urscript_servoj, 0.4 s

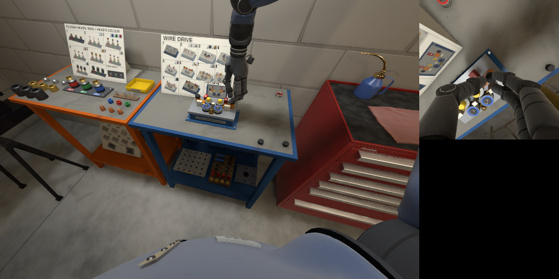R joints 133 27 -134 112 -57 28 -37, 719 -157 123, 0 0 -100, -90 -43 0, 10, tips 0 -17 176, 15 16 178, -15 16 178. Torso joints 605. Base. Camera 133 -10 536, 63 -4 -77, -7 -100 0
servoj([2.3239, 0.4688, -2.3308, 1.9509, -0.9947, 0.4810, -0.6459])
rq_move(239)
set_thumb([0.000, -0.017, 0.176])
set_index([0.015, 0.016, 0.178])
set_middle([-0.015, 0.016, 0.178])
set_torso([0.605])
set_base([0.000, 0.000, 0.0000])

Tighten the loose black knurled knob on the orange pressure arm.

servoj([2.3791, 0.4240, -2.4168, 1.9655, -0.8959, 0.5022, -1.4293])
set_index([0.015, 0.015, 0.178])
set_middle([-0.015, 0.015, 0.177])
